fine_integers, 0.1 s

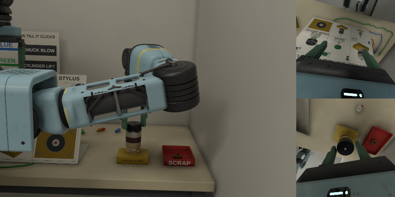R 384 -473 1023, 0 0 -100, 55 -84 0, 59. L 360 -65 1196, 0 0 -100, 0 100 0, 110. Base. Camera -581 -514 1289, 98 0 -18, 0 -100 4
38353,-47319,102270,30062,9014,4,5935,36032,-6539,119610,-21,31413,-14,11000,0,0,0

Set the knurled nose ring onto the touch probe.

38319,-47314,102279,30066,9038,-62,6205,36020,-6512,119589,-21,31415,-17,11000,3,2,-2
